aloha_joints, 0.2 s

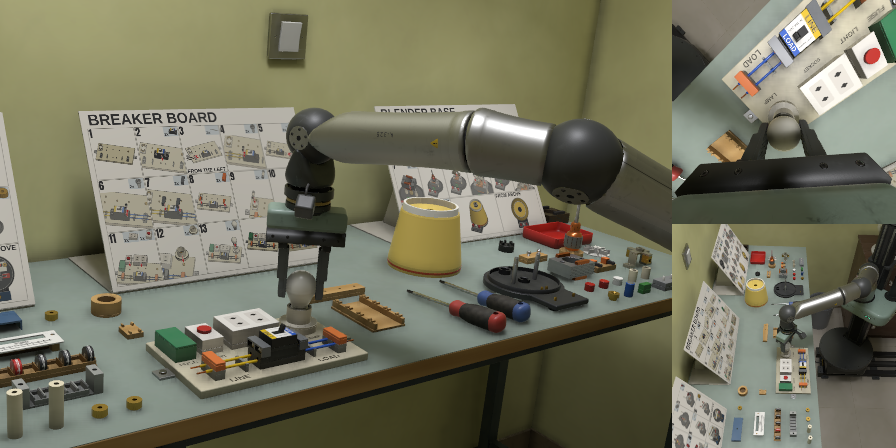R joints -23 63 -64 62 -125 -82 53, 701 -47 73, 1 1 -100, 99 12 1, 42. Torso joints 416. Camera 602 1122 500, 5 -96 -27, -99 -7 9
[-0.398, 1.104, -1.109, 1.076, -2.190, -1.433, 0.922, 0.38, 0.416]

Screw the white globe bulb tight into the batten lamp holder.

[-0.400, 1.115, -1.103, 1.088, -2.183, -1.414, 0.916, 0.30, 0.416]
